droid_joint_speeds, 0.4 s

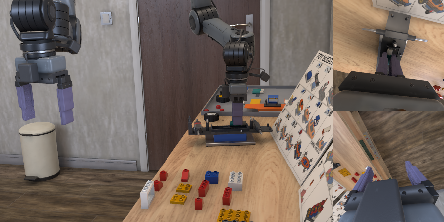R joints 2 8 34 99 18 -106 18, 359 -524 984, 0 0 -100, -94 -34 0, 94. L joints 0 8 -24 86 -43 -79 -70, 353 110 825, 0 0 -100, 70 -72 0, 13. Torso joints 614. Base. Camera 1164 -918 1207, -72 65 -25, 68 73 -5

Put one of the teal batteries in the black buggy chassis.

[0.00, 0.00, 0.00, 0.00, 0.00, 0.00, 0.00, 0.00, 0.02, 0.02, -0.04, -0.05, 0.03, 0.05, 0.00, 0.71, 0.000, 0.000, 0.000, 0.000]
